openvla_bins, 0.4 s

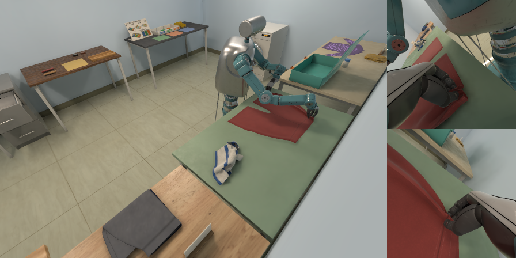R 889 -94 1406, 7 74 67, 92 -31 25, 2, tips 17 41 122, 21 57 124, 4 58 124. L 691 -335 1695, 6 74 67, 69 -52 51, 0, tips 16 -40 122, 21 -55 124, 5 -55 124. Base. Camera 1745, -7 -74 -67

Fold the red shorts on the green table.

126 129 127 128 128 128 0 128 128 128 128 128 128 128 128 128 126 129 127 128 128 128 0 128 127 128 128 129 128 128 129 128 128 128 128
